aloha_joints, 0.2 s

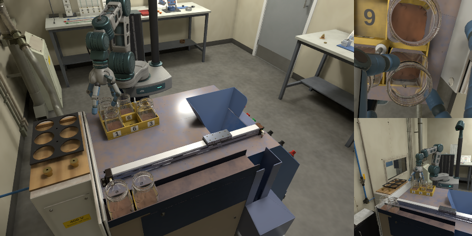R joints 41 -8 -21 133 1 58 92, 406 -253 117, 15 -10 -98, -57 -82 0, 56, tips 0 -37 157, 98 0 155, 0 37 157, -97 0 156. Torso joints 595. Base. Camera 1311 -326 696, -71 34 -62, 42 91 1
[0.711, -0.139, -0.373, 2.322, 0.011, 1.013, 1.598, 0.35, 0.000, -0.037, 0.157, 0.098, 0.000, 0.155, 0.000, 0.037, 0.157, -0.097, 0.000, 0.156, 0.595, 0.000, 0.000, 0.000]

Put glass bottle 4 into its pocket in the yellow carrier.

[0.707, -0.140, -0.368, 2.323, 0.016, 1.012, 1.597, 0.40, 0.000, -0.043, 0.157, 0.098, 0.000, 0.155, 0.000, 0.041, 0.157, -0.098, 0.000, 0.155, 0.594, 0.000, 0.000, 0.000]
